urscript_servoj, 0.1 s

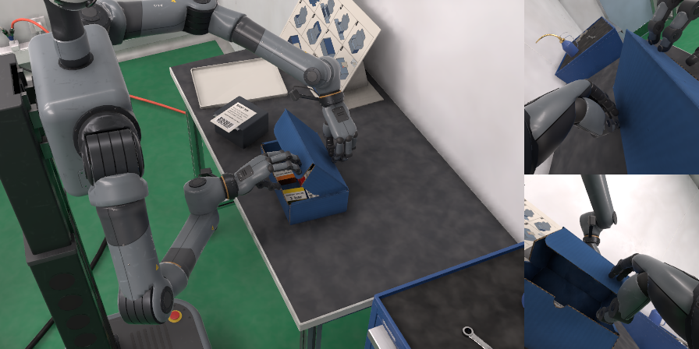R joints -5 34 -55 107 -87 -58 108, 466 -65 131, 83 -1 -56, 56 0 83, 68, tips 17 8 124, 27 88 124, 6 95 123, -16 86 121. L joints 74 33 -81 70 111 -46 -42, 624 -19 105, -5 -1 -100, -17 98 -1, 6, tips 17 -36 124, 24 -57 125, 6 -58 125, -13 -40 67. Torso joints 764. Base. Camera 51 -1138 1271, 22 67 -70, 94 -33 -2
servoj([-0.0814, 0.5926, -0.9665, 1.8751, -1.5122, -1.0133, 1.8778]) # right
rq_move(75) # right
set_thumb([0.017, 0.008, 0.124]) # right
set_index([0.027, 0.088, 0.124]) # right
set_middle([0.006, 0.095, 0.123]) # right
set_ring([-0.016, 0.086, 0.121]) # right
servoj([1.2861, 0.5721, -1.4079, 1.2138, 1.9425, -0.7995, -0.7271]) # left
rq_move(240) # left
set_thumb([0.017, -0.036, 0.124]) # left
set_index([0.024, -0.057, 0.125]) # left
set_middle([0.006, -0.058, 0.125]) # left
set_ring([-0.013, -0.040, 0.067]) # left
set_torso([0.764])
set_base([0.000, 0.000, 0.0000])

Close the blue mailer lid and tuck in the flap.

servoj([-0.0799, 0.5924, -0.9654, 1.8709, -1.5032, -1.0055, 1.8775]) # right
rq_move(79) # right
set_index([0.027, 0.086, 0.124]) # right
set_middle([0.006, 0.094, 0.125]) # right
servoj([1.2826, 0.5641, -1.4104, 1.2057, 1.9433, -0.8023, -0.7305]) # left
rq_move(234) # left
set_index([0.024, -0.063, 0.126]) # left
set_base([0.000, 0.000, 0.0001])
